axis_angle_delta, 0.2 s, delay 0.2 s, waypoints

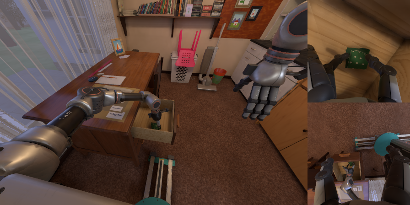R 477 -262 456, 0 0 -100, -100 0 0, 126, tips 0 -75 145, 23 74 146, 0 74 147, -23 74 147. L 608 70 45, 4 -15 -99, -92 -38 2, 40, tips 0 25 145, 23 -103 129, 0 -32 147, -23 -103 129. Base. Camera 132 15 713, 72 14 -68, 18 -98 0

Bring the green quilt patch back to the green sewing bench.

right position: 0.0 0.0 -0.1; rotation: 0.42 0.83 -0.36 0.4; thumb: 0.0 -0.1 0.1; index: 0.0 0.0 0.0; middle: 0.0 -0.1 0.0; ring: 0.0 0.0 0.0
left position: 0.7 0.3 0.0; rotation: 0.72 0.69 0.03 1.6; gripper: 2.1; thumb: 0.0 -0.6 -0.2; index: 0.0 0.1 0.0; middle: 0.0 1.2 -0.1; ring: 0.0 0.1 0.2
base: 0.0 0.0 0.0
